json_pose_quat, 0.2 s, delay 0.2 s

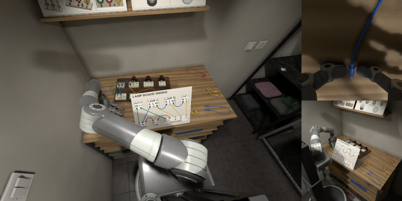R 526 420 5, -27 -6 -96, -4 -100 7, 17, tips 0 -21 156, 30 124 157, 0 20 160, -30 124 158. Base. Head -9 55. Camera 11 145 876, 57 -9 -82, -16 -99 0
{"arm": {"position": [0.526, 0.420, 0.005], "rotation": [0.032, 0.990, -0.023, -0.138], "gripper": 0.017, "thumb": [0.000, -0.021, 0.156], "index": [0.030, 0.124, 0.157], "middle": [0.000, 0.020, 0.160], "ring": [-0.030, 0.124, 0.158]}, "base": [0.000, 0.000, 0.000], "head": [-0.163, 0.961]}

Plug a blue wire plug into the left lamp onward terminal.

{"arm": {"position": [0.527, 0.419, 0.002], "rotation": [0.033, 0.990, -0.025, -0.137], "gripper": 0.012, "thumb": [0.000, -0.019, 0.158], "index": [0.030, 0.125, 0.157], "middle": [0.000, 0.015, 0.160], "ring": [-0.030, 0.125, 0.157]}}
